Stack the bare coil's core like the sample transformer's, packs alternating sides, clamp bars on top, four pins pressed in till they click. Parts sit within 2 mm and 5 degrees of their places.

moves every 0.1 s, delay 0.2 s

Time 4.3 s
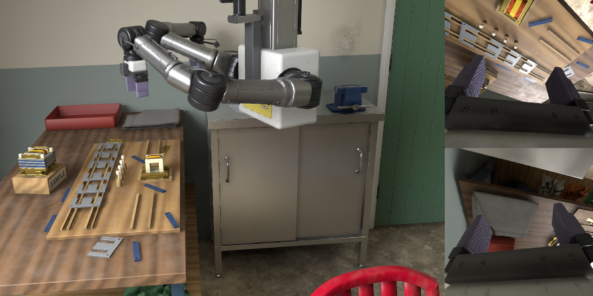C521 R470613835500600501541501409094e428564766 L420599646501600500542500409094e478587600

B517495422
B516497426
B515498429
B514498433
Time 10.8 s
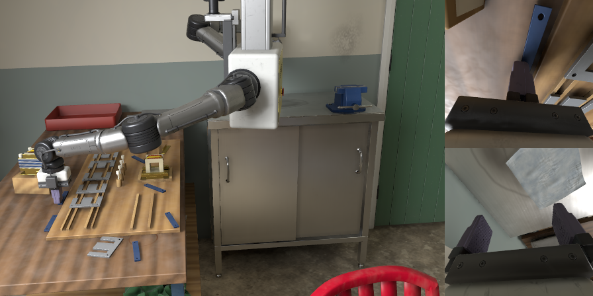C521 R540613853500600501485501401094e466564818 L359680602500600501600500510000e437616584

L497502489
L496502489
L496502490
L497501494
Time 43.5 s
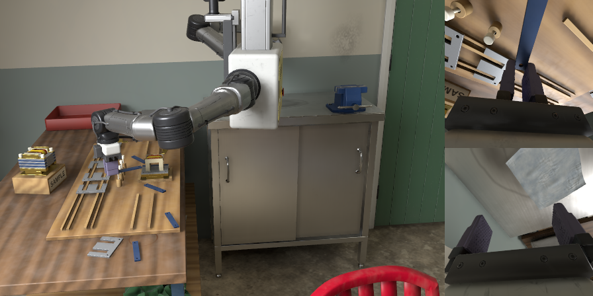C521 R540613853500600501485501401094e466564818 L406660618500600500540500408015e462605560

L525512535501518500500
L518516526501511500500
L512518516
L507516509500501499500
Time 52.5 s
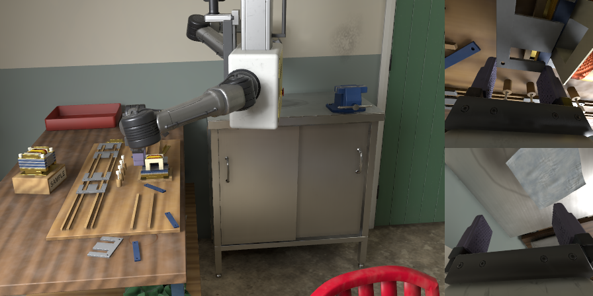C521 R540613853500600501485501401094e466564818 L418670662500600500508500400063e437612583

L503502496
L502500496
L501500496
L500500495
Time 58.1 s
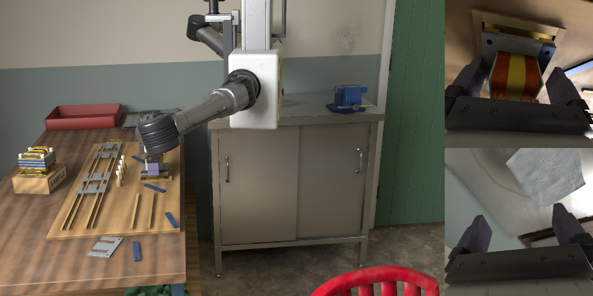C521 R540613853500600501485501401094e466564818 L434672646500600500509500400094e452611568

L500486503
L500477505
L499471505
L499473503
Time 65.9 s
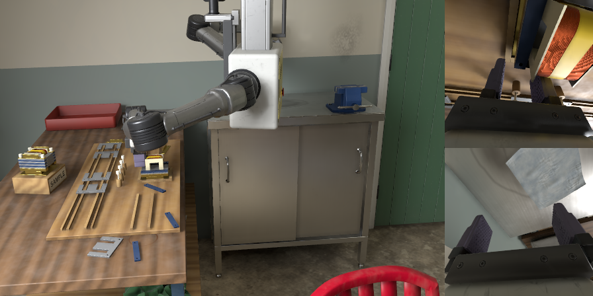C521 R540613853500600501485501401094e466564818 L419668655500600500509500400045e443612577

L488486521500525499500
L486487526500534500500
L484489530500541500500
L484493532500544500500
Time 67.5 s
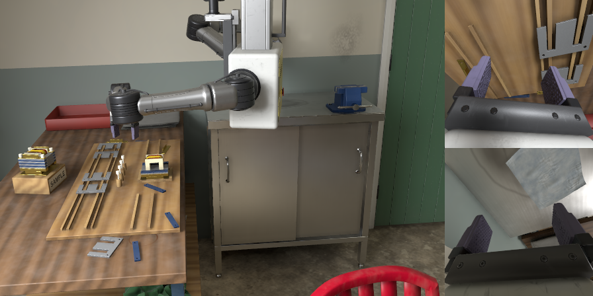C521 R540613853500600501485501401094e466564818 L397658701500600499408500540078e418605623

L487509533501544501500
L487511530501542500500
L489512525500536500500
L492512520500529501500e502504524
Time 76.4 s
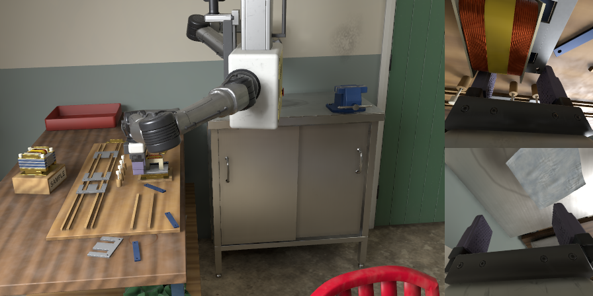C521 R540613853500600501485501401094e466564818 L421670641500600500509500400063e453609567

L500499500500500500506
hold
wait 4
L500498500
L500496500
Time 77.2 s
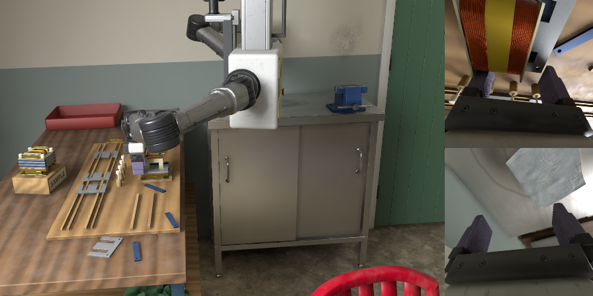C521 R540613853500600501485501401094e466564818 L421669640500600500509500400069e453609567

L500494500
L500495500
hold
hold
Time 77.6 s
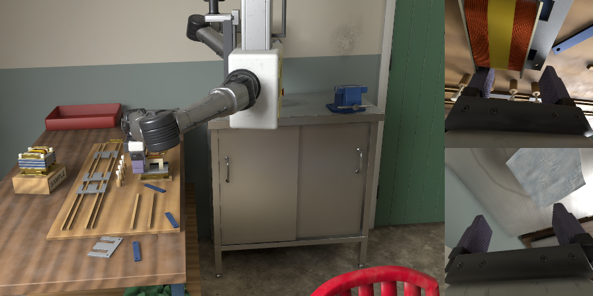C521 R540613853500600501485501401094e466564818 L421668641500600500509500400069e453609566

hold
L500500508500499500525
L501501515
L510501514
L521500506
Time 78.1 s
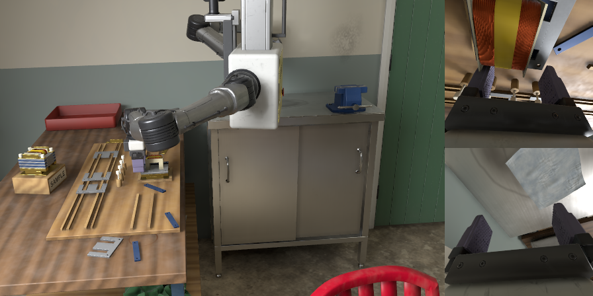C521 R540613852500600501485501401094e466564818 L421667643500600500510500400069e451609568

L528498501502500500500
L528498500503500500500
L520498499506500500500
L511499497509500500500
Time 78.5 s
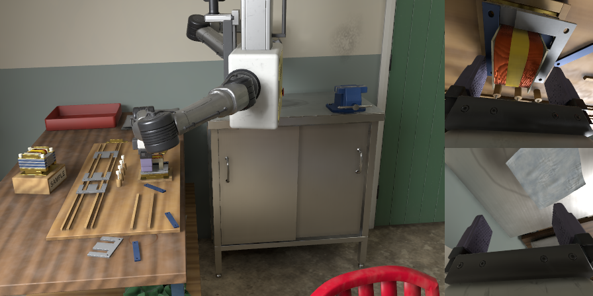C521 R540613853500600501485501401094e466564818 L431667645500600502510502400094e454610566

L504502496508500500500
L501506498
L500506502502500500500
L499504504
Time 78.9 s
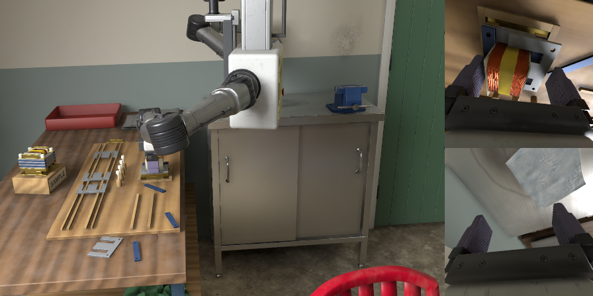C521 R540613852500600501485501401094e466564818 L434667644500599511510511401094e459609562

L499502505499500500500
L500501506497500500500
L499502508494500500500e483500512
L499502509492500499500
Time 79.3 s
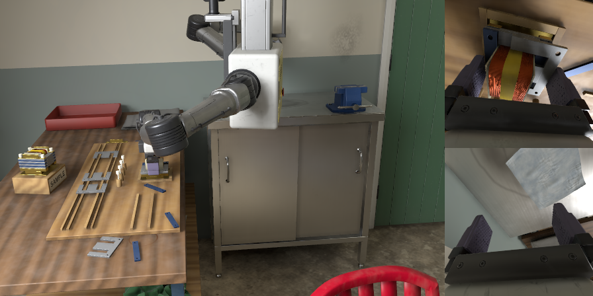C521 R540613852500600501485501401094e466564818 L434669646500599511510511401094e458610563

L499502507493500499500
L500502505495500500500
L500501503497500500500
hold
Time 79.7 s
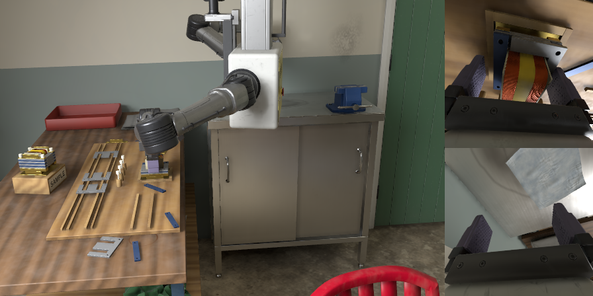C521 R540613853500600501485501401094e466564818 L433670649501600502510502400094e451611568

L500500502
L500500500
L500495498
L500489496
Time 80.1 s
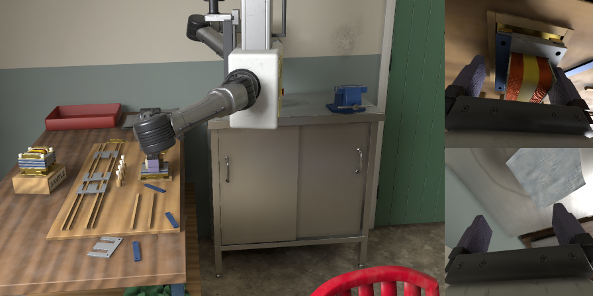C521 R540613853500600501485501401094e466564818 L433670650501600500510500400094e449611570

L501479496
L500473496
L500475497
L500483498
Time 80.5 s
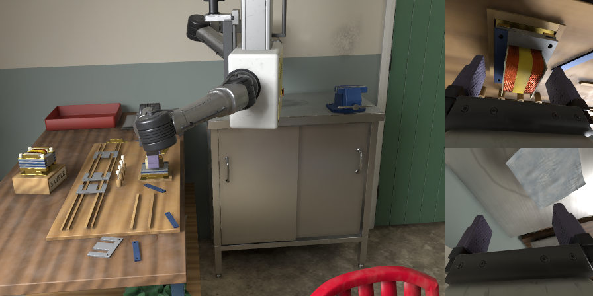C521 R540613853500600501485501401094e466564818 L433664648500600500510500400094e450609569

L500491500
hold
hold
hold
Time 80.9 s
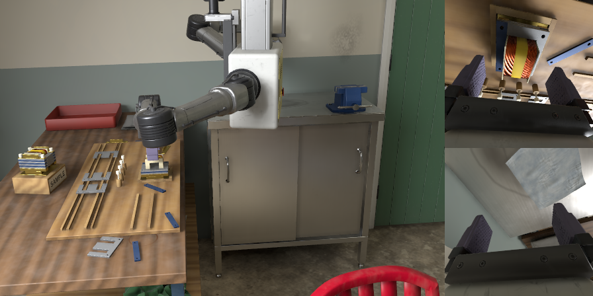C521 R540613853500600501485501401094e466564818 L433658648501600500510500400094e451606568

L499497506500503500460
L497494513500507500460
L494494524500518500460
L492498532500529500460e472497527
L490500540500539500460
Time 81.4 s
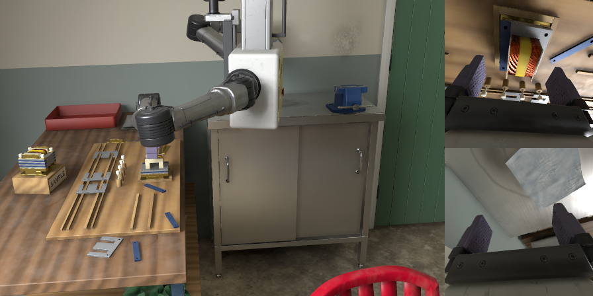C521 R540613853500600501485501401094e466564818 L433656650501600500505500400092e449606570

L489500545500543500460
L489502549500545500460
L490504551501546500460
L490506551501546500460e474502550
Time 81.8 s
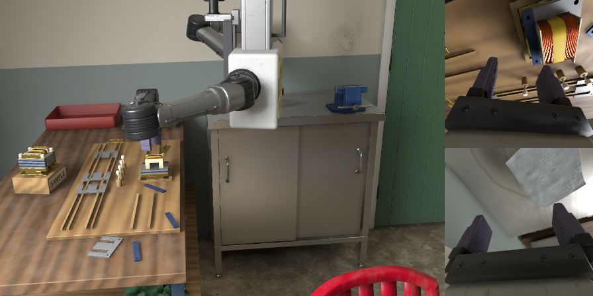C521 R540613853500600501485501401094e466564818 L429656665501600499456500410056e436606584

L489507551500546500460e477501550
L487507551500545500460e480499552
L486507552500545500460
L487508552501546501460
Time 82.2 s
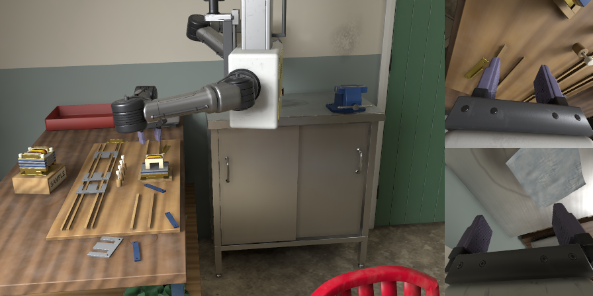C521 R540613853500600501485501401094e466564818 L423658689501600499407500463045e422607610

L488508552501546501500
L489509551501546500500
L489508550500546500500
L489509549500546500500
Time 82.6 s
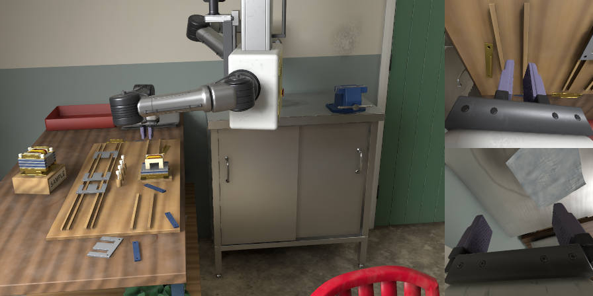C521 R540613853500600501485501401094e466565818 L418661707500600499402500519014e418608626

L489511550501546501500e503503550
L489512550501545500500e506504549
L489513549501545500500e509505550
L491514542500541501500e510506544
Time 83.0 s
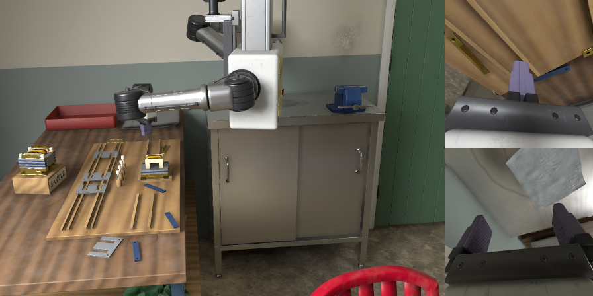C521 R540613853500600501485501401094e466564818 L412666731500600500440500580000e418610653

L492512534501534501500
L494512523501522501500
L495510515500510500500
L497507507500503500500
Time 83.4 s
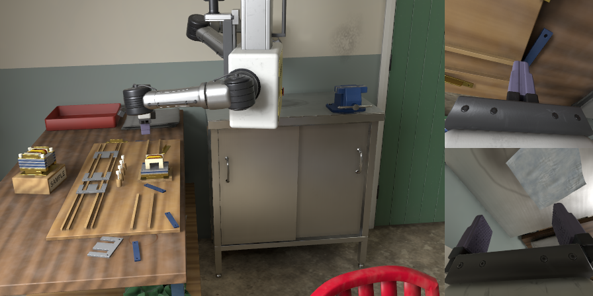C521 R540613853500600501485501401094e466564818 L409671746500600500486500599000e421612666

hold
hold
hold
L499500500500504500500
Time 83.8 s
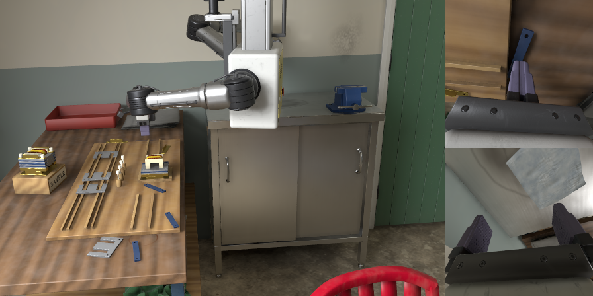C521 R540613853500600501485501401094e466564818 L407673750500600500496500600000e423614671

L499500501500507500500
L499500501500509500500
L499500501500508500500
hold
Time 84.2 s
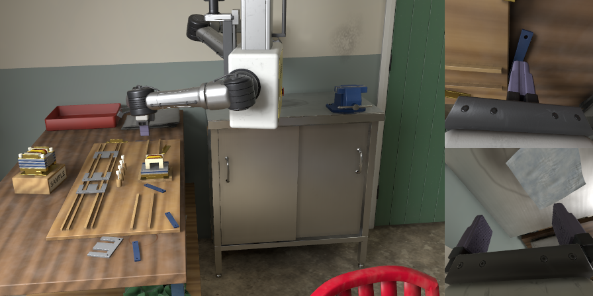C521 R540613853500600501485501401094e466564818 L407673750500600500500500600000e423614671

hold
hold
L499498499500496500522
L498496499500490500500
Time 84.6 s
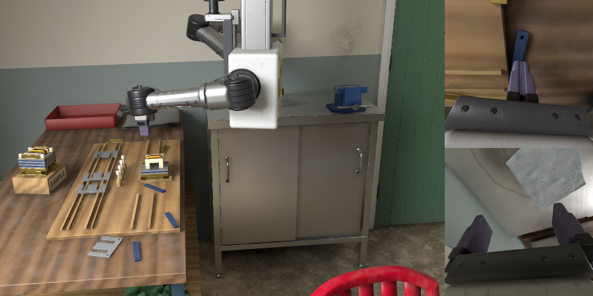C521 R540613853500600501485501401094e466564818 L407673750500600500508500600000e423614671

L496496500500481501500
L496497501500472501500
L495498501500464500500e500497502
L494498500500459500500
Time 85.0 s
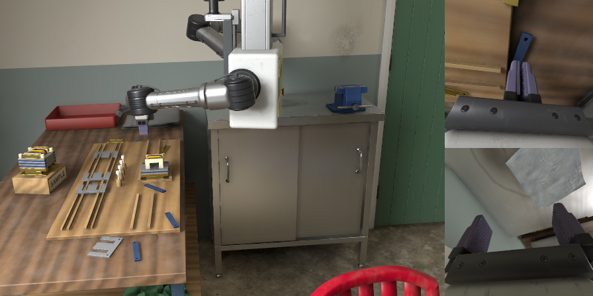C521 R540613853500600501485501401094e466564818 L406672750499600500483500598012e423614671

L493497500500456500500
L494498500500456500500
L494499501500456500500
L493500501500456500500e501499503
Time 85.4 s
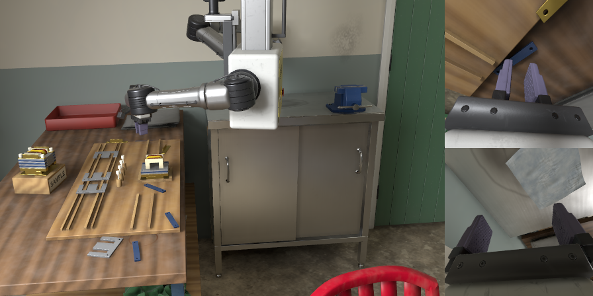C521 R540613853500600501485501401094e466564818 L403671750500600499430500571022e423613672

L493499501500455500500
L493499500500455500500
L494500501500456500500
L494500501500456500500
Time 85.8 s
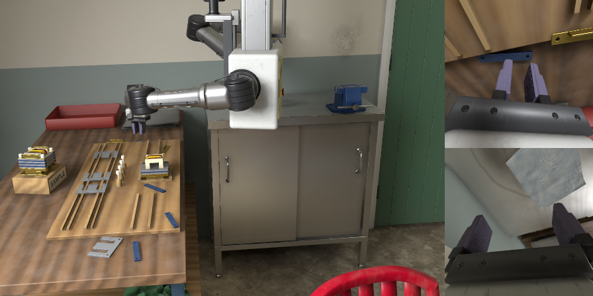C521 R540613853500600501485501401094e466564818 L400671750500600499401500515022e423614673

L494500501500456500500e501499503
L493501500500455500500
L493501500500455501500
L494501500500456500500
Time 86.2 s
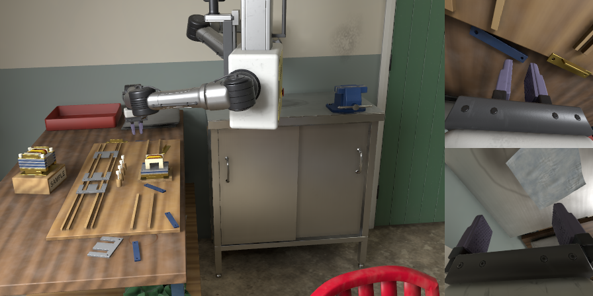C521 R540613853500600501485501401094e466564818 L398671751500600499408500461022e424614674

L495502501500456500500
L494503501500457500500e502500504
L495503500500461500500
L496502500500467500500
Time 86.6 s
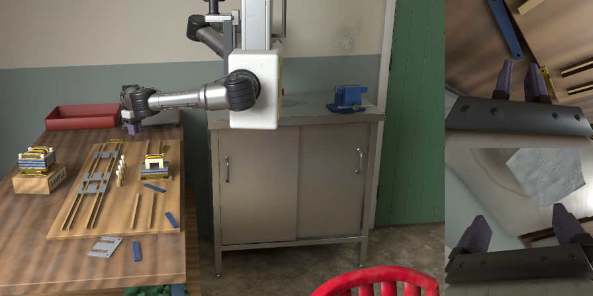C521 R540613853500600501485501401094e466564818 L396672751501600499456500410022e424616675

L497504500500477500500
L498504501500486500500
L499503500500493500500
L500501500
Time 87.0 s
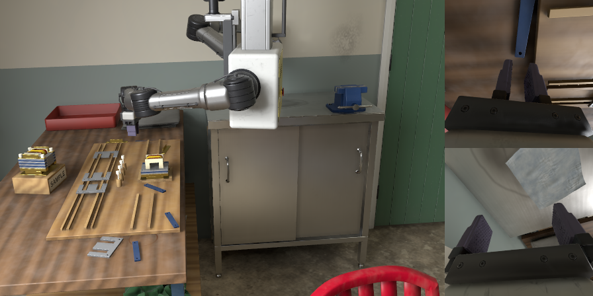C521 R540613853500600501485501401094e466564818 L394673751501600500490500401022e425616676

hold
hold
L500505500500500500503
L500510500
L500515499
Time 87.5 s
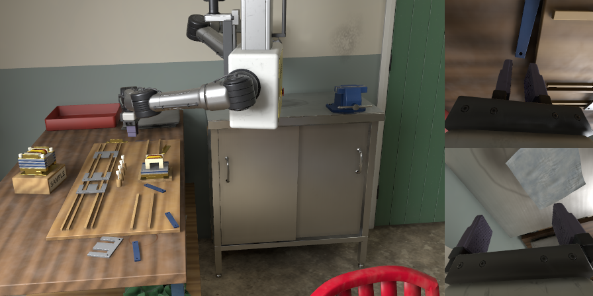C521 R540613853500600501485501401094e466564818 L394673751501600500492500400022e425617676

L499516499
L499514499500500501503
L499511499500500501495
L499512499
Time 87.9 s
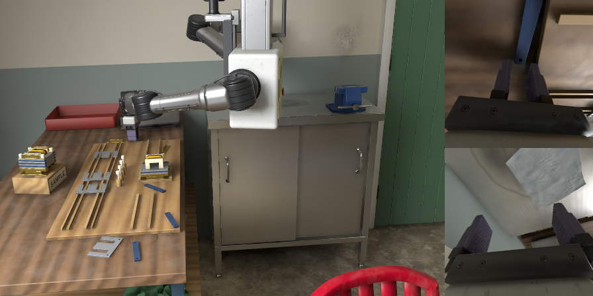C521 R540613853500600501485501401094e466564818 L394678751501600499492500400025e426619677

hold
L499512500502500501506
hold
hold
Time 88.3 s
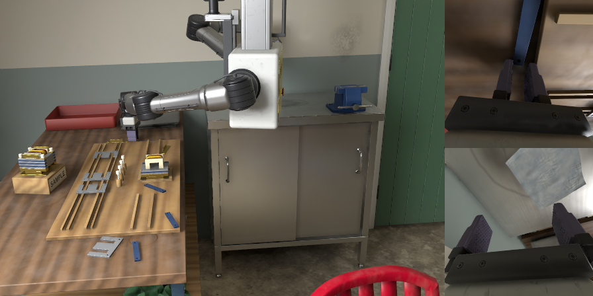C521 R540613852500600501485501401094e466564818 L394679750502600498492498400021e426620678

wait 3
L500504503
L500496504
L500487504
L499480502
L499486499
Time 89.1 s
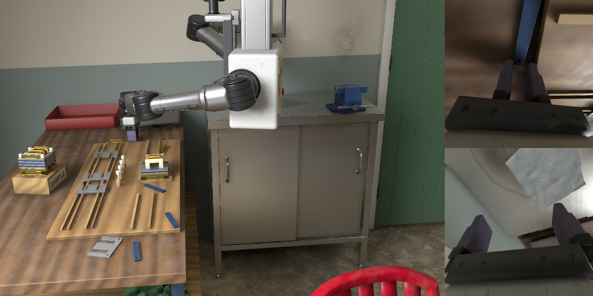C521 R540613853500600501485501401094e466564818 L394678751501600499492499400020e426619677

L499496497
hold
hold
hold
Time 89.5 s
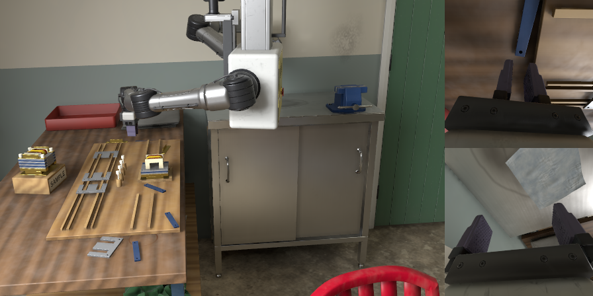C521 R540613853500600501485501401094e466564818 L394673751500600500492500400020e425617676

hold
L501509500
L501517501e503506503
L501521501e504508503
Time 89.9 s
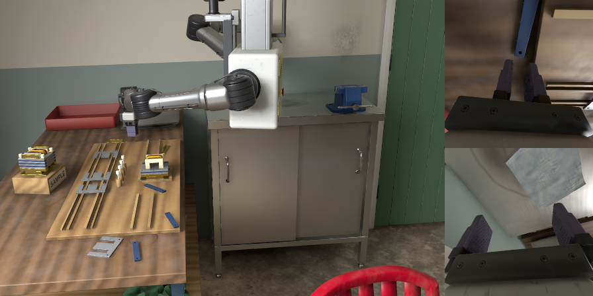C521 R540613853500600501485501401094e466564818 L394673751500600500492500400020e425617676

L500517501e503507504
L500511500
hold
hold
